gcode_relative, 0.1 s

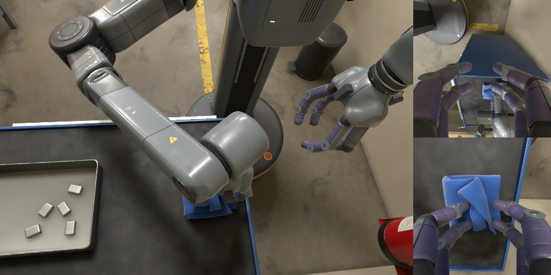R 556 -243 45, 0 0 -100, -4 100 0, 42, tips 22 -31 176, 22 31 176, -22 31 176, -22 -31 176. L 467 -31 159, 1 -26 -97, 100 3 0, 39, tips 22 29 176, 22 -29 176, -22 -28 176, -22 28 176. Camera 717 -325 666, -44 10 -89, 9 99 7

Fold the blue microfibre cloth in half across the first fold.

T1 G91 G1 X0.4 Y-1.0 Z-0.3
